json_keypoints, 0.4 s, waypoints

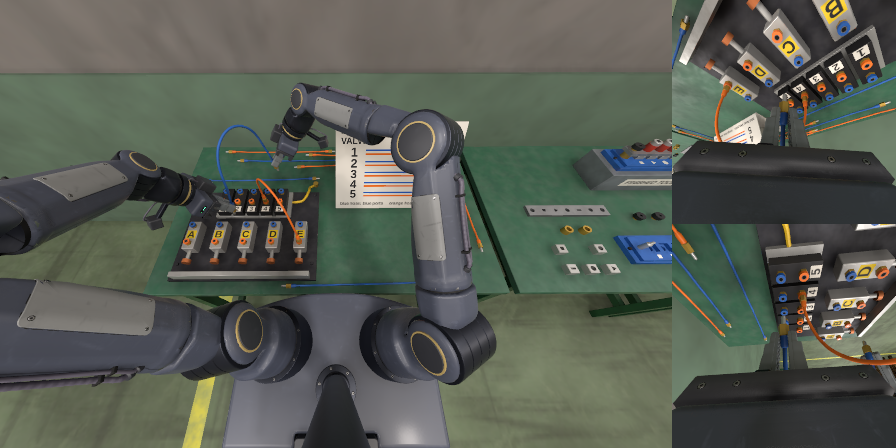R 554 185 212, -1 54 -84, -100 -1 0, 10. L 386 294 210, 32 -34 -89, 72 69 -1, 10. Base. Head 0 60. Camera 39 2 714, 50 0 -87, 0 -100 0
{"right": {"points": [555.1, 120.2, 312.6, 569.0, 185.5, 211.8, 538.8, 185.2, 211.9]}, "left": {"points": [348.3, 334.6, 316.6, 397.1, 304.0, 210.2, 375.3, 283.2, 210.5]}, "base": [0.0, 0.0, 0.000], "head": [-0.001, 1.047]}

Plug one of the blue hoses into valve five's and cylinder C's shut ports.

{"right": {"points": [555.4, 114.2, 230.8, 565.0, 194.6, 141.8, 544.9, 194.5, 141.8]}, "left": {"points": [354.0, 361.3, 234.7, 413.6, 316.9, 140.0, 399.5, 302.6, 139.9]}, "base": [-0.1, 0.0, 0.000]}
